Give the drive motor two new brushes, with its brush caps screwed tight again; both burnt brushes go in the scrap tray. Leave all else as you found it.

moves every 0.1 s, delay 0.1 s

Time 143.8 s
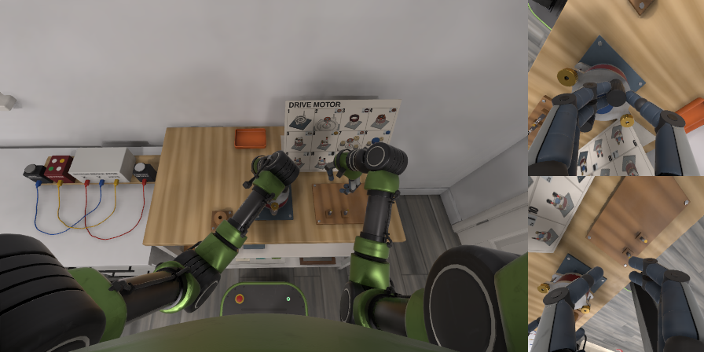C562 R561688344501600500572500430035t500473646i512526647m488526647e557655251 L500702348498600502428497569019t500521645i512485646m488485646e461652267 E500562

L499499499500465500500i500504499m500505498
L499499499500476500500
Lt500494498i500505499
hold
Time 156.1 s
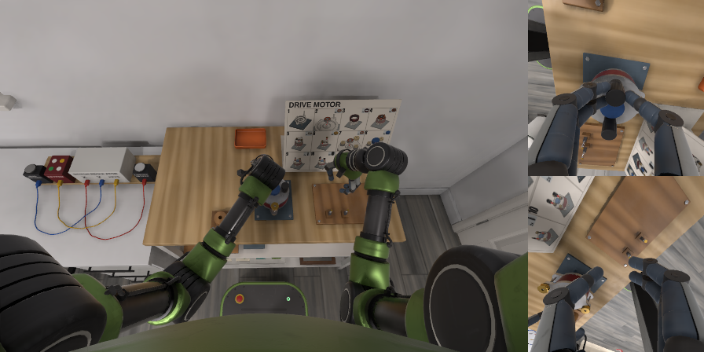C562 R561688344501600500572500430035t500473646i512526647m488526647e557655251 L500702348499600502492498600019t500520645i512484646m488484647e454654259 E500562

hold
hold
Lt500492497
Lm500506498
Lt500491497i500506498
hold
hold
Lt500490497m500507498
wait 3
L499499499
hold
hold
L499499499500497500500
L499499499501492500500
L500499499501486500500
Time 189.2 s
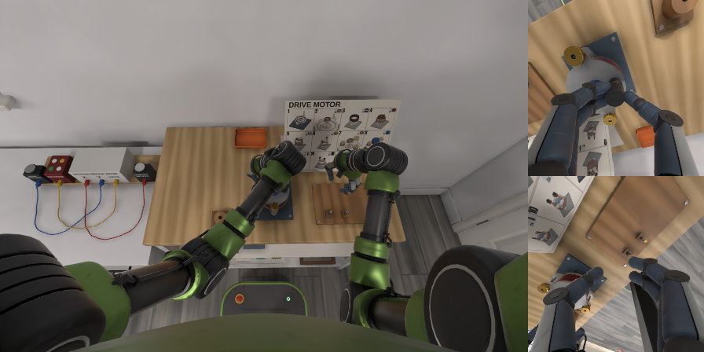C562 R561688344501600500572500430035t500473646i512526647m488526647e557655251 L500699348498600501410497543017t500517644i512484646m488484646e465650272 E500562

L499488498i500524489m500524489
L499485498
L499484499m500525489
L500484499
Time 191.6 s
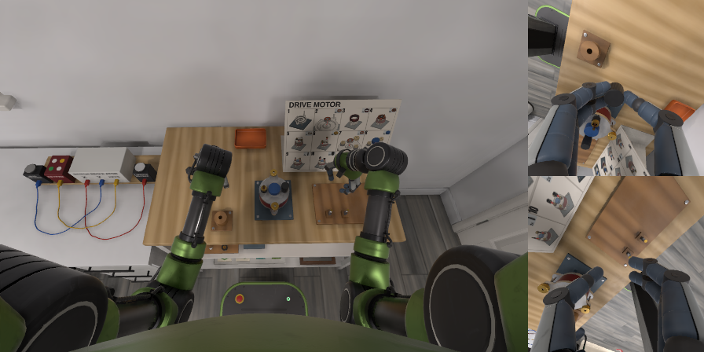C562 R561688344501600500572500430035t500473646i512526647m488526647e557655251 L461688347500600501471499596016t500517644i512484646m488484646e446655249 E500562

L476500497501511501500
L484500498501507501500
L491500498500504501500
L496500498500502500500
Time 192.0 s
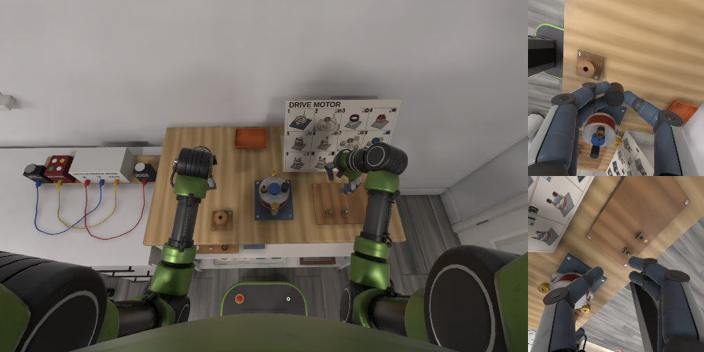C562 R561688344501600500572500430035t500473646i512526647m488526647e557655251 L454688346500600502481498598016t500517644i512484646m488484646e446655247 E500562

hold
hold
L500499499
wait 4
L501499499
hold
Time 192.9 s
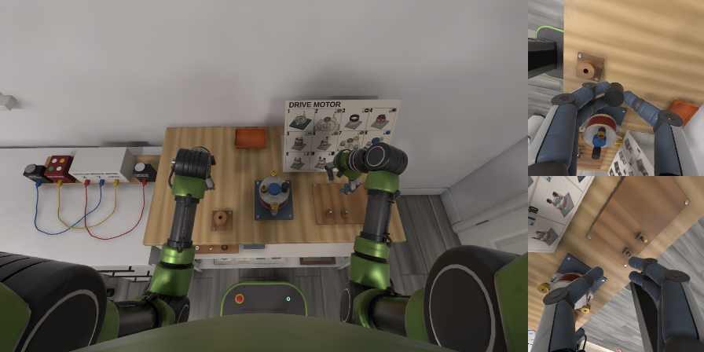C562 R561688344501600500572500430035t500473646i512526647m488526647e557655251 L454688346500600502481498598016t500517644i512484646m488484646e446655246 E500562

hold
hold
R497499499t500505500i500496500m500496500
R492500499500499500500i500495500m500495500
R484500500500497500500t500506500i500495500m500495500
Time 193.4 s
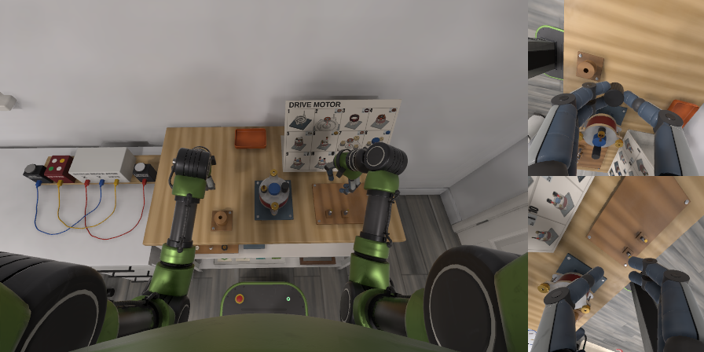C562 R561688344501600500572500430032t500475646i512524647m488524647e557655251 L454688346500600502481498598016t500517644i512484646m488484646e446655246 E500562

R475500501500496500500t500505500i500495500m500495500
R464499502500494500500t500501500i500499500m500499500 Lt500473487i500526487
R455499503500493500500t500507498i500495499m500495499
R450499503500492500500t500501500i500497500m500497500
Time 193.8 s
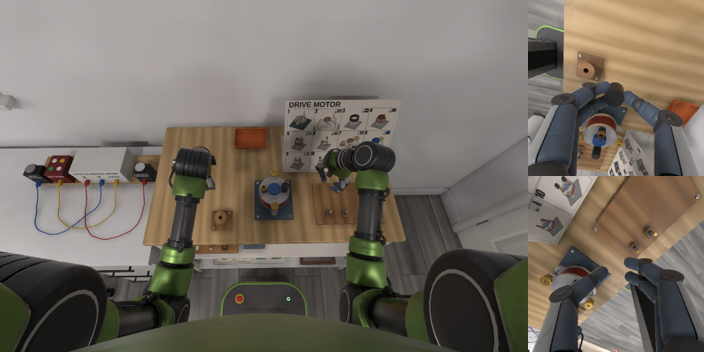C562 R550688345501600500576499435021t500481645i512519646m488519646e557655251 L454688346500600502481498598016t500517644i512484646m488484646e446655247 E500562

R449499502500491500500t500506498i500496499m500496499
R449498502500490501500t500499501i500499501m500499501
R449498502500490501500
R449499501500489501500
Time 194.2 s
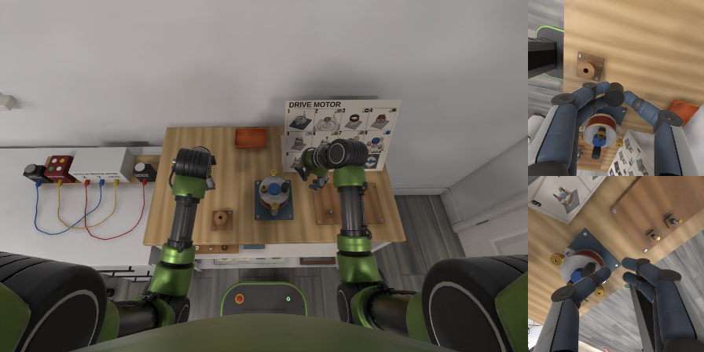C562 R535688346501600500582499442015t500484645i512517646m488516646e556655253 L454688346500600502481498598016t500517644i512484646m488484646e446655247 E500562

R449501501500489501500
R449502500500488501500t500499500
R449505500500487501500
R450508500500487501500
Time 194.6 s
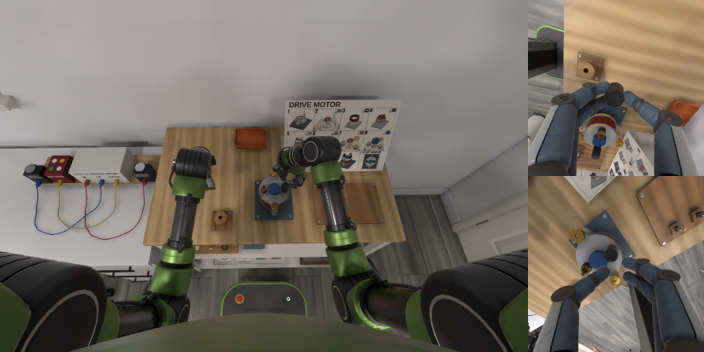C562 R516689346501600500589499455017t500482646i512517647m488517647e553655258 L454688346500600502481498598016t500517644i512484646m488484646e446655246 E500562

R452511500501488500500
R460515500501491500500
R471518499500494501500
R483517499500497501500
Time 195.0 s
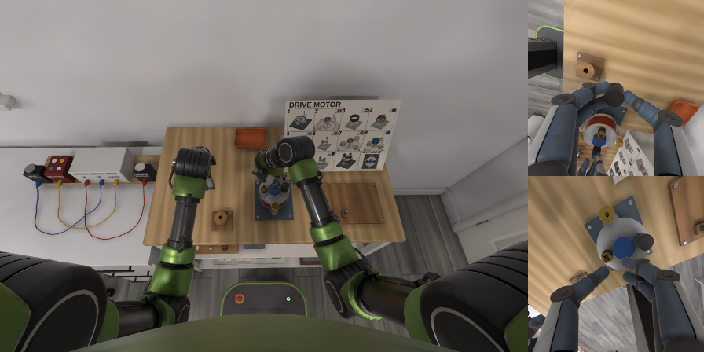C562 R502693346502600500594499466018t500482646i512517647m488517647e550654262 L454688346500600502481498598016t500517644i512484646m488484646e446655246 E500562

R491513499
R496508499
hold
hold
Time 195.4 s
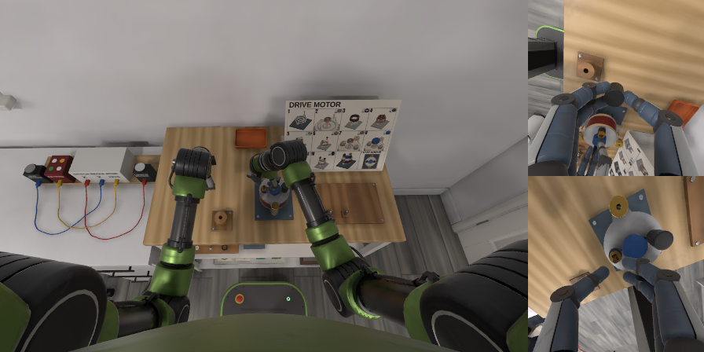C562 R500697346501600500594499467018t500482646i512517647m488517647e550654263 L454688346500600502481498598016t500517644i512484646m488484646e446655246 E500562

hold
R500499499
Lt500474487m500526487
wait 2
R501499499
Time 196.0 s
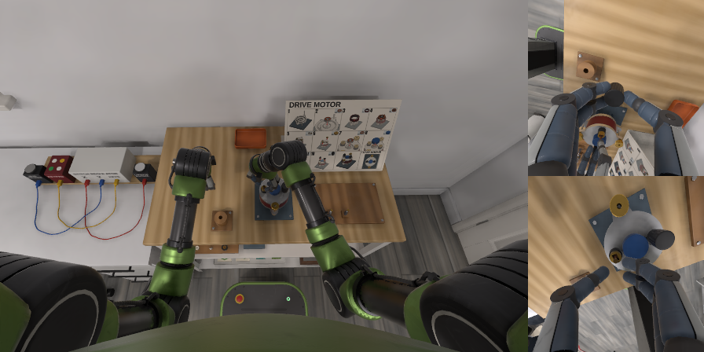C562 R500697346501600500594499467018t500482646i512517647m488517647e550654262 L454688346500600502481498598016t500517644i512484646m488484646e446655246 E500562

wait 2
R500501499
R500503499
R500507499
R501510499
R501512499
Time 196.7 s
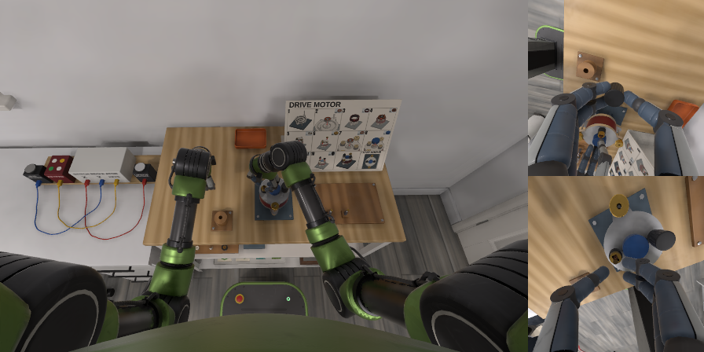C562 R500698347501600500594499467018t500482646i512517647m488517647e550654262 L454688346500600502481498598016t500517644i512484646m488484646e446655246 E500562

R501512499
R500509499
R500507499
hold
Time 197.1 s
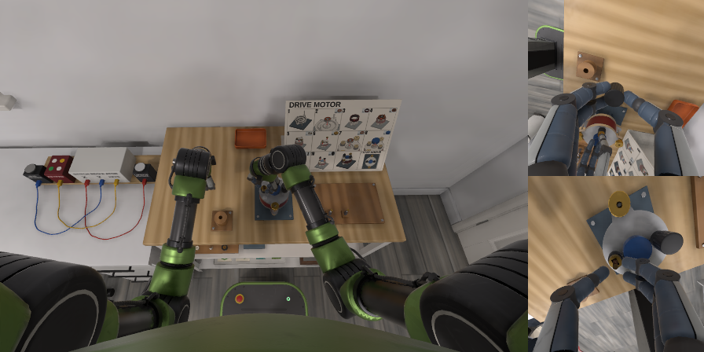C562 R500702347501600500594499467018t500482646i512517647m488517647e550654262 L454688346500600502481498598016t500517644i512484646m488484646e446655246 E500562

hold
hold
hold
Rt500505500i500494500m500494500
hold
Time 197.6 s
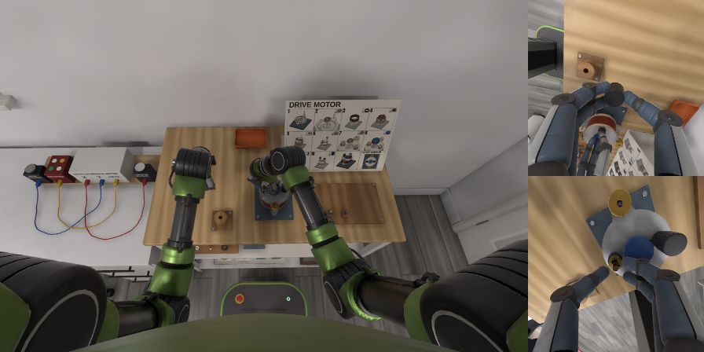C562 R500703347501600500594499467016t500482646i512516647m488516647e550654262 L454688346500600502481498598016t500517644i512484646m488484646e446655246 E500562

Rt500505500i500494500m500494500
Rt500505500i500493499m500493499
Rt500505500i500494500m500494500
Rt500505500i500494500m500494500
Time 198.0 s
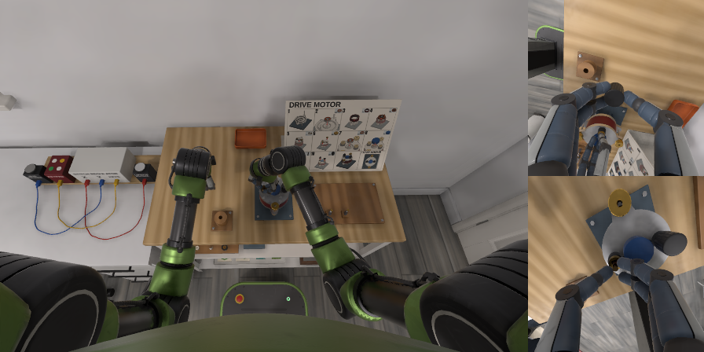C562 R500703347501600500594499467002t500489646i512509647m488508647e550654262 L454688346500600502481498598016t500517644i512484646m488484646e446655246 E500562

Rt500501499i500499499m500499499
Rt500504498i500496497m500498498
Rt500505497i500495497m500498498
Rm500497499
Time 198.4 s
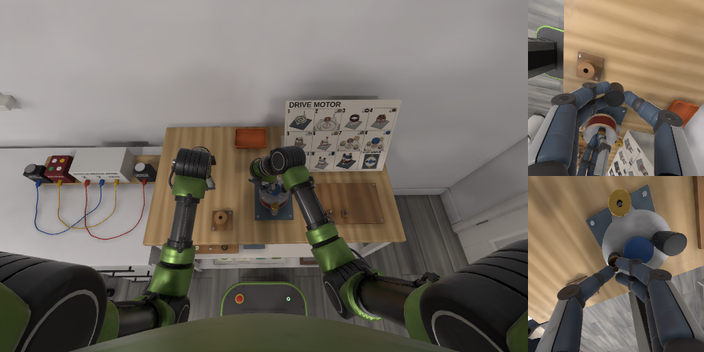C562 R500703347501600500594499467000t500490645i512508647m488505646e550654262 L454688346500600502481498598016t500517644i512484646m488484646e446655246 E500562

hold
Ri500494498
hold
R500498499
R500497500
R500494499
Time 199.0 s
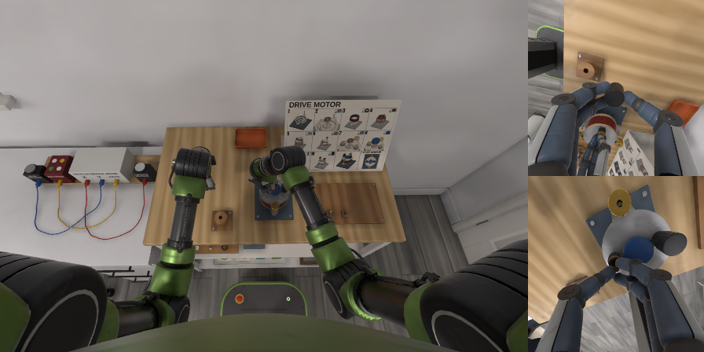C562 R500703347501600500594499467000t500491645i512508647m488503645e550654262 L454688346500600502481498598016t500517644i512484646m488484646e446655246 E500562

R501491499
R501488499
R501487499
R501485499
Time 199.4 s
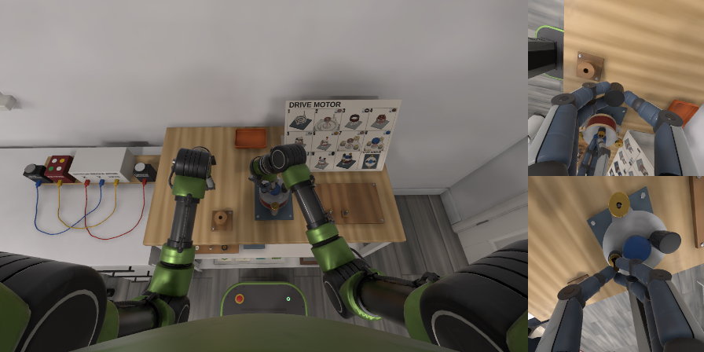C562 R500700347501600500594499467000t500491645i512508647m488503645e550654262 L454688346500600502481498598016t500517644i512484646m488484646e446655246 E500562

R500484499
R500484499
R500484500 Lt500474488
R500486500
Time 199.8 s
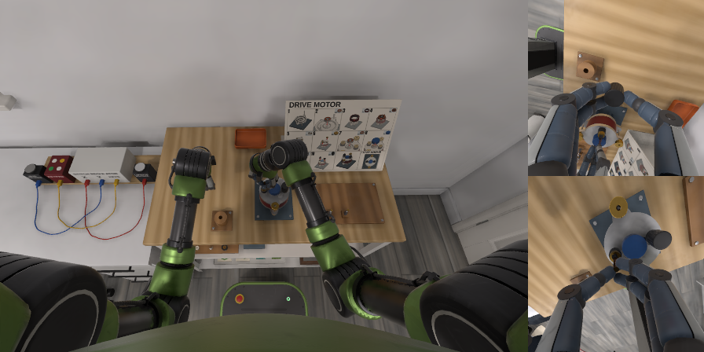C562 R500695347501600500594499467000t500491645i512508647m488503645e550654263 L454688346500600502481498598016t500517644i512484646m488484646e446655246 E500562

R500488499
R500491499
R500494499
hold
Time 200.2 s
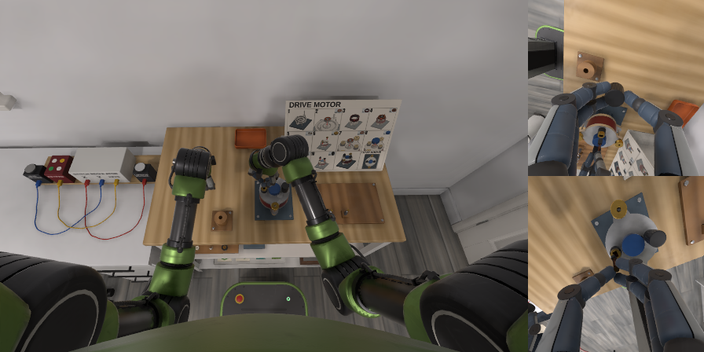C562 R500691347501600500594499467000t500491645i512508647m488503645e550654263 L454688346500600502481498598016t500517644i512485646m488484646e446655246 E500562

R501498499
hold
Rt500503500i500493497
hold
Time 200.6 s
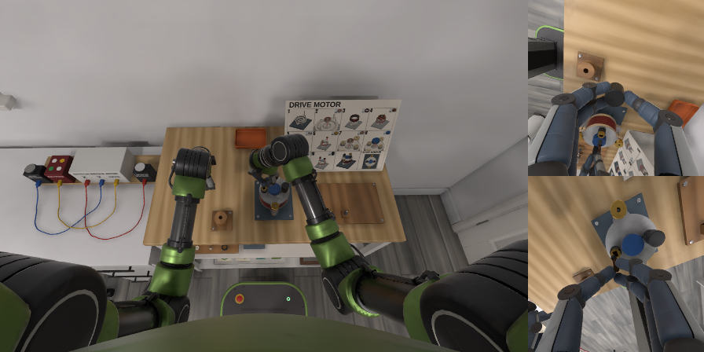C562 R500691347501600500594499467000t500491645i512508647m488503645e549654264 L454688346500600502481498598016t500517644i512485646m488484646e446655246 E500562

hold
R499499501501500500500
R497498505502499500500
R494497514504498500500i500494497m500501500
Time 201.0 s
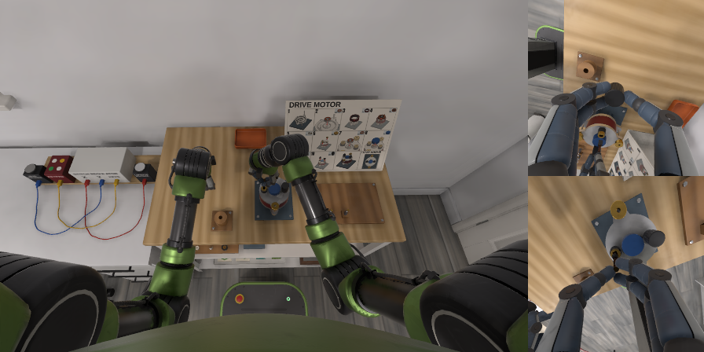C562 R500691348501600501594500467000t500491646i512508647m488503645e549654264 L454688346500600502481498598016t500517644i512485646m488484646e446655246 E500562

R491496522506497500500t500501499i500495498m500502501
R488496533509496500500
R486497540511496500500
R488498546513495500500
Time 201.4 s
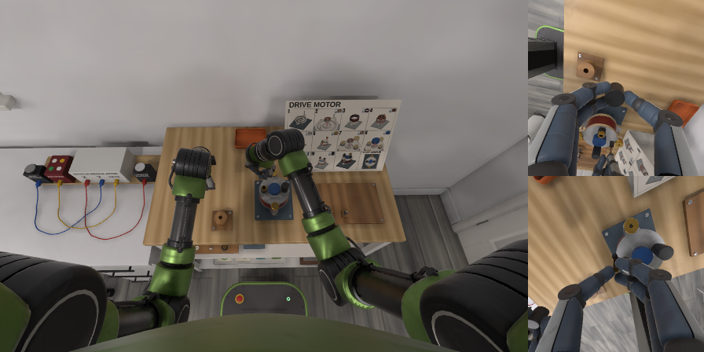C562 R496690357501600509596502471000t500490645i512508647m488505646e547652270 L454688346500600502481498598016t500517644i512485646m488484646e446655246 E500562

R490500548514495500500
R493502550516495500500
R494505549517496499500t500503499m500500499
R496510548517496499500t500504499i500495498m500499499
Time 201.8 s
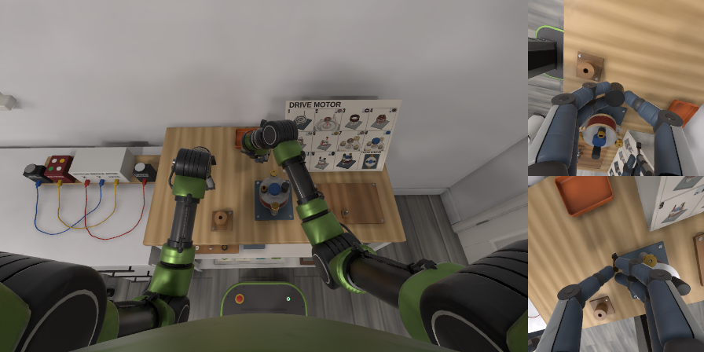C562 R493691374500597526597506477000t500490645i512508647m488505646e544649278 L454688346500600502481498598016t500517644i512485646m488484646e446655246 E500562

R497514546517496499500i500494498
R497518547516496499500m500499500
R497520548515497499500t500504498
R498521548513498499500i500493497m500499500
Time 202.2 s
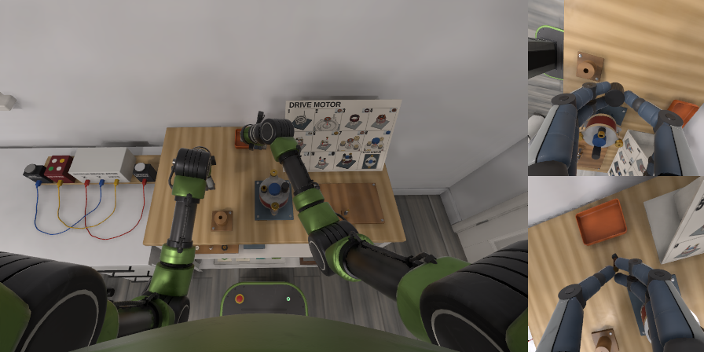C562 R492696391500591542598508483000t500491645i512508647m488504645e541646285 L454688346500600502481498598016t500517644i512485646m488484646e446655246 E500562

R498523547512498499500
R499525545510498500500
R499526542509499500500
R500523537507499500500
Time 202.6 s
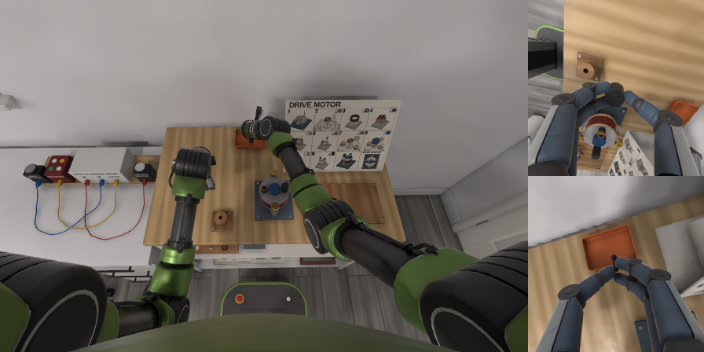C562 R491705407500585553599509486000t500491645i512508647m488503645e538639296 L454688346500600502481498598016t500517644i512485646m488484646e446655246 E500562

R501520530506500500500
R502514521
R502509512
R501504506501500500500
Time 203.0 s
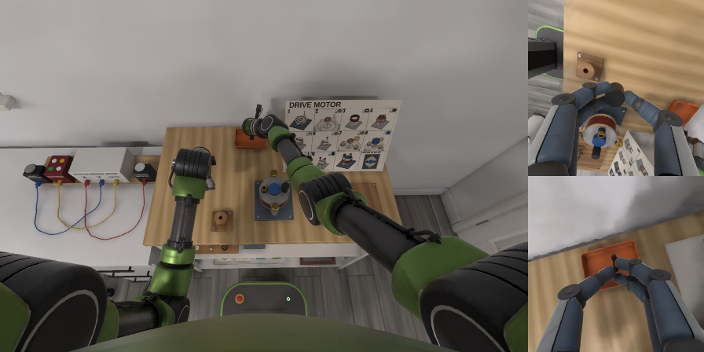C562 R491710416500582557599510487000t500491645i512508647m488503645e536632306 L454688346500600502481498598016t500517644i512485646m488484646e446655246 E500562

Rt500502500i500495498m500501501
hold
Rm500501500
hold
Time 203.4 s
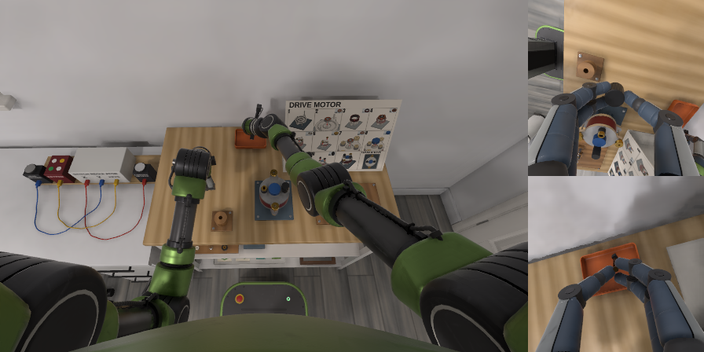C562 R491711417500582557599510487000t500490646i512508647m488504646e534628310 L454688346500600502481498598016t500517644i512485646m488484646e446655246 E500562

hold
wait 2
R501498497
hold
hold
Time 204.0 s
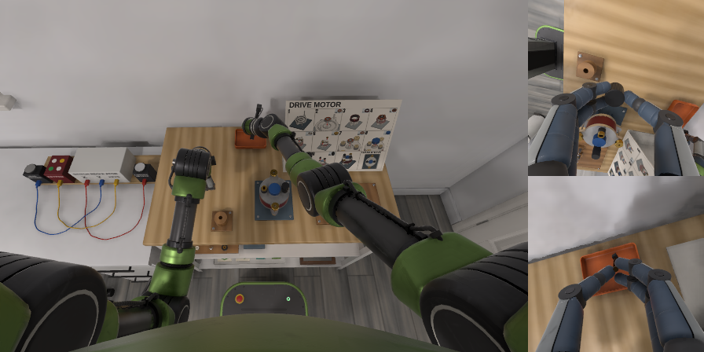C562 R491711417500582557599510487000t500490646i512508647m488504645e535628309 L454688346500600502481498598016t500517644i512485646m488484646e446655246 E500562

R501498498
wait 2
R501501498e500501501 L500502499
R501507498e500508501 L500509499e500509502
R501516498e499516502 L500518499e500518502
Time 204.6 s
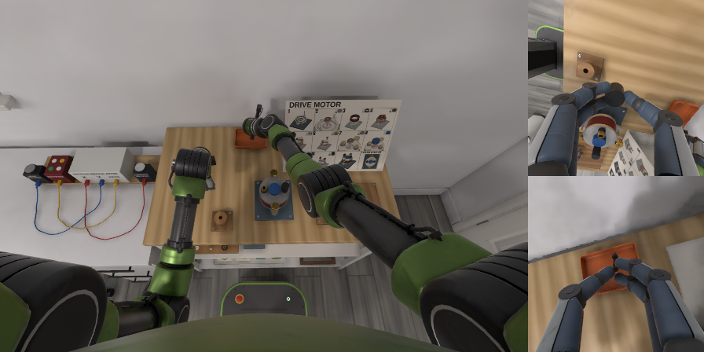C562 R491711417500582557599510487000t500490646i512508647m488504645e535628309 L454688346500600502481498598016t500517644i512485646m488484646e446655246 E500562

R501524498e499520504 L501525499e500524502
R500527499e498521505 L501527499e500526502
R500524499e500525501 L501524499e500527502
R500516499e500521500 L500517499
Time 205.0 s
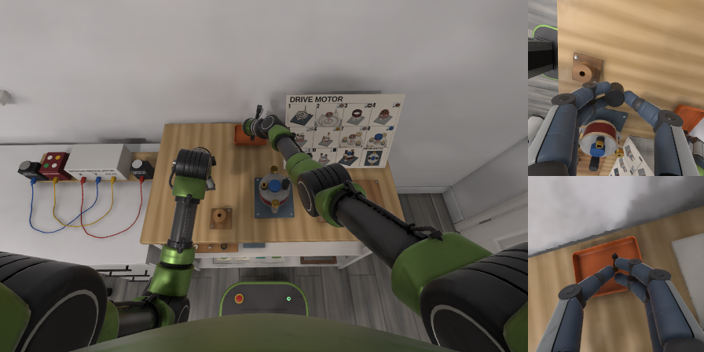C562 R491712417500582557599510487000t500490646i512508647m488504645e534628310 L454689346500600502481498598016t500517644i512485646m488484646e446655246 E500562

hold
hold
hold
hold
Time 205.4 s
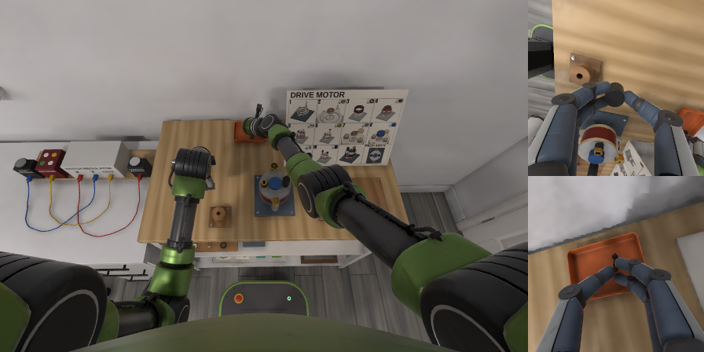C562 R491711417500582557599510487000t500490646i512508647m488504645e535628309 L454688346500600502481498598016t500517644i512485646m488484646e446655246 E500562

hold
Ri500496498
Rt500501499i500498499 L501499499
Rt500499500i500501500
Rt500498500i500501500m500502500
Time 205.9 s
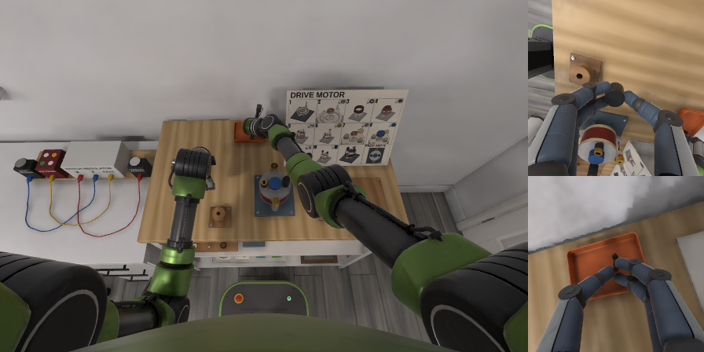C562 R491711417500582557599510487000t500490646i512508647m488504645e535628309 L454688346500600502481498598016t500517644i512485646m488484646e446655246 E500562

Rt500497500i500503500m500504500
Rt500496500i500504500m500505500
Rt500492500i500509500m500510501
Rt500492500i500509500m500511501
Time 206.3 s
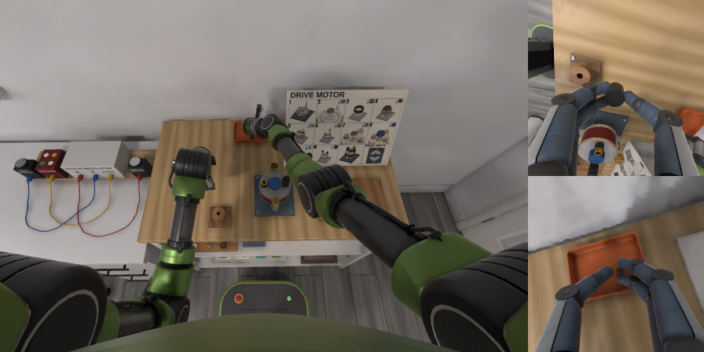C562 R491711417500582557599510487008t500485646i512513647m488509645e535628309 L454688346500600502481498598016t500517644i512485646m488484646e446655246 E500562

hold
Rm500506501
Ri500501500
hold
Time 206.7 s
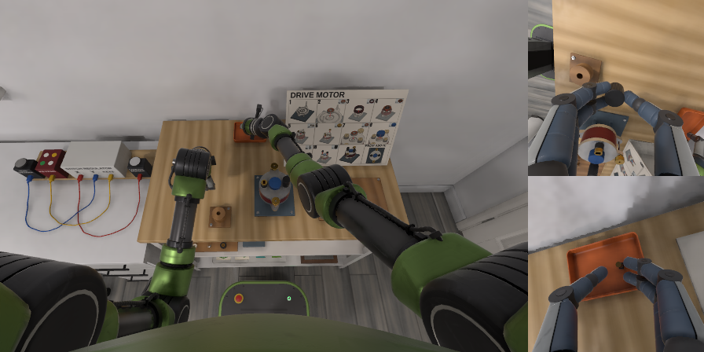C562 R491711417500582557599510487022t500479646i512519647m488518646e535628309 L454688346500600502481498598016t500517644i512485646m488484646e446655246 E500562

hold
hold
Rt500501500
hold
